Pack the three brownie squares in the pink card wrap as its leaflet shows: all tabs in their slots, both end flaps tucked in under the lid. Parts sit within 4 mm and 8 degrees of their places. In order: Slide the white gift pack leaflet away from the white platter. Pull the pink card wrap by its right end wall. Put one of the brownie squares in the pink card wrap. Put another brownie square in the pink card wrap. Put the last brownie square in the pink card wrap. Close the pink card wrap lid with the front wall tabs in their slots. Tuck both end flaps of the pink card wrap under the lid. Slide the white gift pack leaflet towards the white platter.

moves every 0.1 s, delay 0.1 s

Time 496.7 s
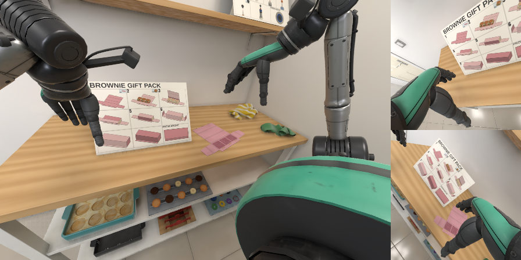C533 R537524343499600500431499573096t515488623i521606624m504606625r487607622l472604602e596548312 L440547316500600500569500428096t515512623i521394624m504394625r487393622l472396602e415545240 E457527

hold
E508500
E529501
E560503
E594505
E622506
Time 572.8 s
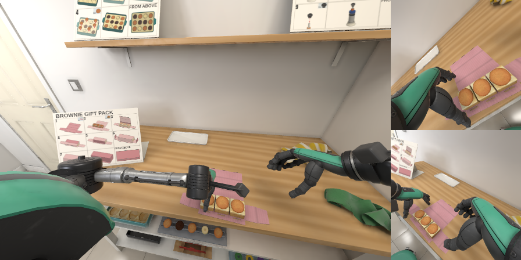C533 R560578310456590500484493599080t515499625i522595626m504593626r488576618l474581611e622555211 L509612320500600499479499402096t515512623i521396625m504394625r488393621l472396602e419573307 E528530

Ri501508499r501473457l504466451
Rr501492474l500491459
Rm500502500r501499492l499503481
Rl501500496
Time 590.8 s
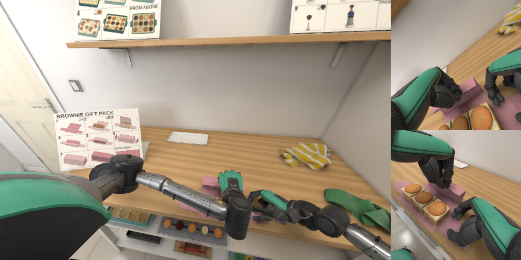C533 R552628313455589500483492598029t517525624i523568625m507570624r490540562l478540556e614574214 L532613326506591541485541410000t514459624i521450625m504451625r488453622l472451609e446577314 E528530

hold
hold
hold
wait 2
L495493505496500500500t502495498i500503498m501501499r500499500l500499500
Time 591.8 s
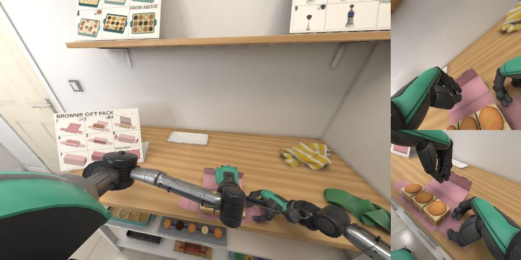C533 R552628313455589500483492598029t517525624i523568625m507570624r490540562l478540556e614574214 L527607330504595530485531406022t515472626i521435628m503434628r487432624l469429612e438572316 E528530

L498488527483500503500t500519498m501485498l502485496
L503493530483500503500m500491498r500493499l502492497e500486507
L505496531483500503500m500494499
L506497532482500503500
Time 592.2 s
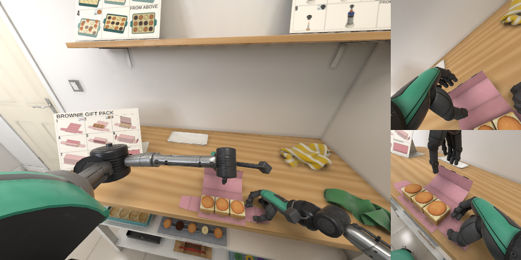C533 R552628313455589500483492598029t517525624i523568625m507570624r490540562l478540556e614574214 L526603339501600509484509402070t515496624i521410626m504413626r488411622l472409608e437568318 E528530

L506498531482500503500
L506502531483500503500
L506507530483500503500
L505514530483500503500
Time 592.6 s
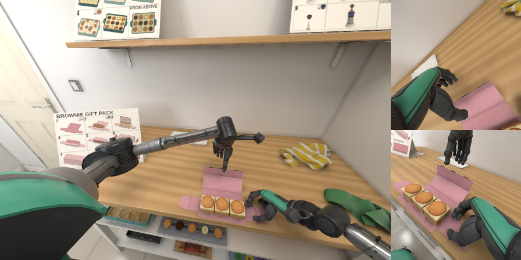C533 R552628313455589500483492598029t517525624i523568625m507570624r490540562l478540556e614574214 L528603352496598480484479403074t515498624i521409625m504409625r487408622l473407608e445564320 E528530

L505519529484500503500
L504519526486499502500
L503517520489499502500
L502510512494500501500
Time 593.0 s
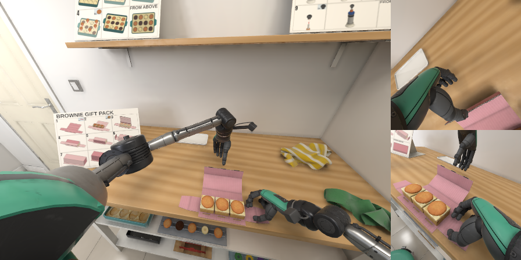C533 R552628313455589500483492598029t517525624i523568625m507570624r490540562l478540556e614574214 L530609362493590457486456411074t515498624i521409625m504409625r487408622l473407608e456564321 E528530

L501504505
hold
hold
L500512500499500501500
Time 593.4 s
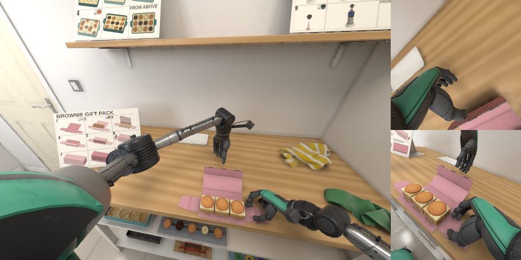C533 R552628313455589500483492598029t517525624i523568625m507570624r490540562l478540556e614574214 L530611364493588454485453413074t515498624i521409625m504409625r487408622l473407608e458563321 E528530

L500522497498500501500
L499523491497500501500
L497517486496500501500
L496506479491500501500
